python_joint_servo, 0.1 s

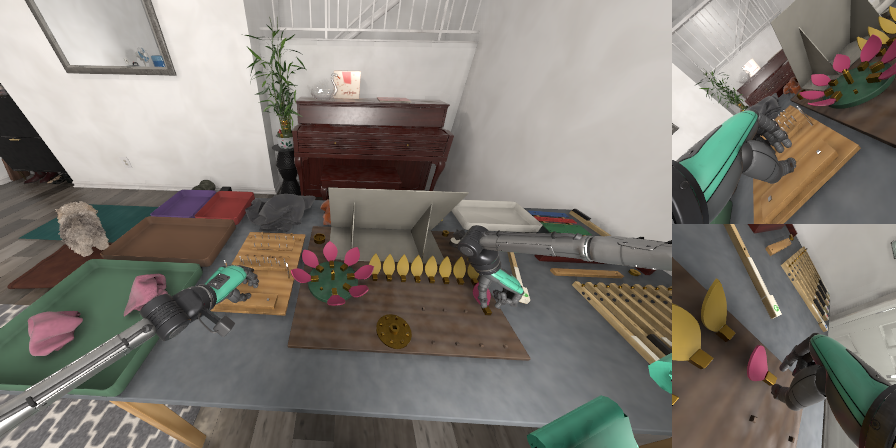R joints 91 75 -122 86 68 -88 123, 328 -559 51, -25 9 -96, -34 -94 0, 12, tips 15 28 124, 15 65 125, 6 44 74, -10 40 66, -21 39 59. L joints 44 46 -67 98 30 -21 29, 545 74 80, 34 -25 -91, -72 55 -42, 15, tips 15 -31 125, 21 -62 126, 4 -62 126, -12 -62 122, -28 -65 109. Torso joints 322. Base. Camera 108 -27 594, 76 -25 -60, -30 -95 2
right.servo_j([1.592, 1.306, -2.135, 1.505, 1.183, -1.544, 2.152])
right.gripper.move(0.012)
right.move_thumb(0.015, 0.028, 0.124)
right.move_index(0.015, 0.065, 0.125)
right.move_middle(0.006, 0.044, 0.074)
right.move_ring(-0.010, 0.040, 0.066)
right.move_little(-0.021, 0.039, 0.059)
left.servo_j([0.770, 0.809, -1.167, 1.709, 0.522, -0.364, 0.512])
left.gripper.move(0.015)
left.move_thumb(0.015, -0.031, 0.125)
left.move_index(0.021, -0.062, 0.126)
left.move_middle(0.004, -0.062, 0.126)
left.move_ring(-0.012, -0.062, 0.122)
left.move_little(-0.028, -0.065, 0.109)
torso.move(0.322)
base.move(0.000, 0.000, 0.000)

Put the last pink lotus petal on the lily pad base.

right.gripper.move(0.018)
right.move_thumb(0.015, 0.024, 0.124)
right.move_index(0.015, 0.070, 0.125)
right.move_ring(-0.010, 0.041, 0.066)
left.move_thumb(0.015, -0.032, 0.125)
left.move_middle(0.004, -0.062, 0.125)
